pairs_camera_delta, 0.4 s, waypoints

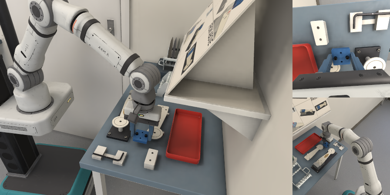R -16 127 708, -6 81 58, -97 -19 17, 50. Camera 553, 4 -82 -57

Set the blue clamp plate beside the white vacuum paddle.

position x=+1 y=+26 z=+7 rotation rx=-0.2 ry=+0.0 rz=-0.2 grip=-5
